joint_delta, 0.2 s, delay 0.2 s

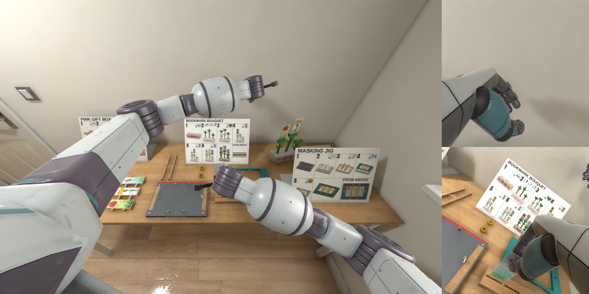R joints 54 19 -76 120 13 -89 64, 499 162 156, 9 3 -100, 93 34 10, 0, tips 21 49 153, 29 64 154, 6 65 154. L joints 86 30 -76 82 15 -76 100, 952 146 400, 55 -4 -84, -68 -60 -42, 26, tips 21 -35 153, 30 -81 154, 6 -81 154. Torso joints 564. Base. Head 19 42. Camera 113 27 752, 71 24 -66, 33 -95 0

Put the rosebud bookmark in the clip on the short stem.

R501499502503503494499500t505534483i500475488m501489494 L500500500501500500500501t500500500i500499500m500499500 B500500500
